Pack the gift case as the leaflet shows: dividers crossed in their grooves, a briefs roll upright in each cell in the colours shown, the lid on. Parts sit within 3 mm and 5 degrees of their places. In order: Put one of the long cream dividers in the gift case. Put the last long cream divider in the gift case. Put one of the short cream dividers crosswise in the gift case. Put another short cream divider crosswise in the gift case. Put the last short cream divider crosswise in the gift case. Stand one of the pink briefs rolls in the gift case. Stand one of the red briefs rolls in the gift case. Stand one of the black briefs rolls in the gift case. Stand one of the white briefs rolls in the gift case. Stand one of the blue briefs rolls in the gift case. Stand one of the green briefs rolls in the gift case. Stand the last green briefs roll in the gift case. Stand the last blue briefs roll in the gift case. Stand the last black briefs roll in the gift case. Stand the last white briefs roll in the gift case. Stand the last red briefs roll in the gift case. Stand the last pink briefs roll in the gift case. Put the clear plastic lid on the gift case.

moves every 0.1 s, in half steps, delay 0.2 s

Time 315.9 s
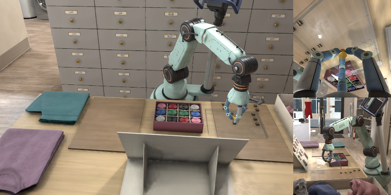C531 R595675496501600499409500459018t500484646i516510646m487508646e556597573

R431498545
R430500543
R427498543
R430496543
R431498542i479486487
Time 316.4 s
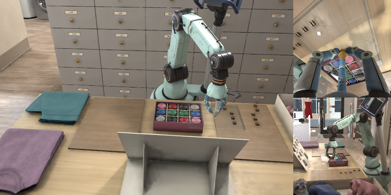C531 R575675508501600500409501459018t500484646i516510646m487508646e546590588

R434498539
R437496536
R442496533
R447498529
R452500526
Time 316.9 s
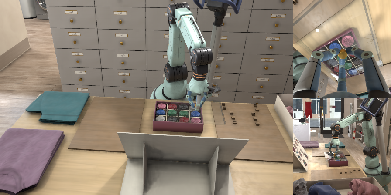C531 R556675520501600500409501459018t500484646i516510646m487507646e543587601

R455500526
R458500523
R462502522
R468506519
R475510515
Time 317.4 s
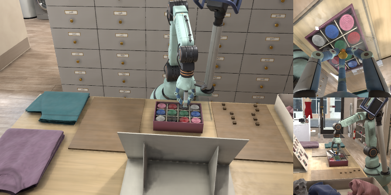C531 R545675526501600500409501459018t500484646i516510646m487507646e543586608

R482516507
R487516504
R493514502
R497512500
hold
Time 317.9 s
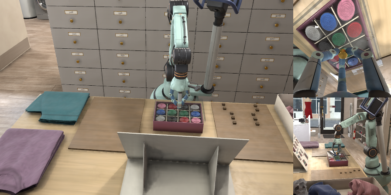C531 R541679528501600500409500459018t500484646i516510646m487507646e544586609

hold
hold
Ri479485486m519491488
R500500500500502500500
R500502500
R501504501
